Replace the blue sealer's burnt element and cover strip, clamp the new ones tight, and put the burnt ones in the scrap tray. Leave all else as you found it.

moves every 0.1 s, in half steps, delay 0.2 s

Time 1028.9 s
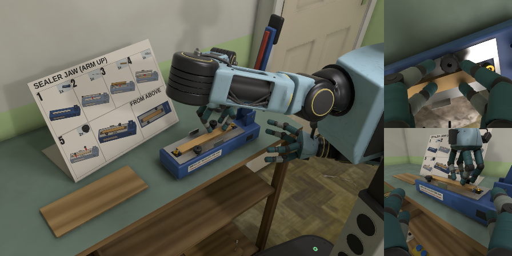C538 R568667449402502519519499598111t519434631i519566631m481566631r481434631e698667436 L528668469500600500593500537033t519524631i519476631m481477631r481524631e507588401

L515498511500394500500
L511498514500392500500
L510498516500392500500e502486523
L508500517500392500500
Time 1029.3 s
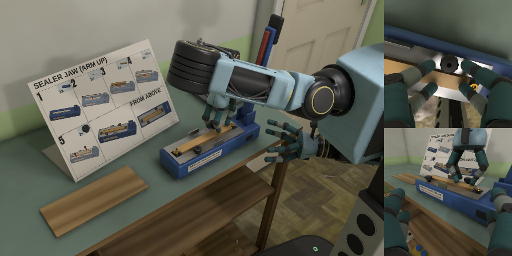C538 R568667449402502519519499598111t519434631i519566631m481566631r481434631e698667436 L531668471500600500554500584033t519524631i519476631m481477631r481524631e507584405

L505500518502394501500
L501498518502394501500
L499498517502394501500
L497498516500392500500
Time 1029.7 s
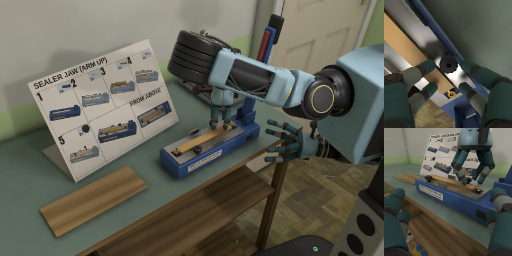C538 R568667450402502519519499598111t519434631i519566631m481566631r481434631e698668436 L532668474500600500493500600033t519524631i519476631m481477631r481524631e508581409

L493498515500392500500
L491498514500392500500
L489498510502394501500
L488498508502394501500
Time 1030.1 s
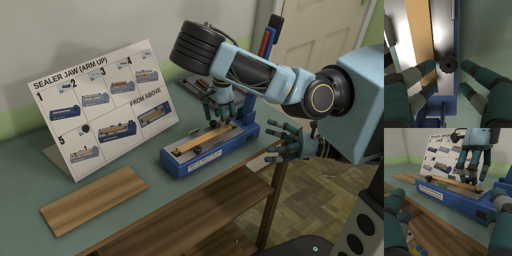C538 R568667450402502519519499598111t519434631i519566631m481566631r481434631e698668436 L530668477500600500435500576033t519524631i519476631m481477631r481524631e509578413

L487498505502394501500e501494503
L485498504500392500500
L484498501500392500500
L486498498500394500500
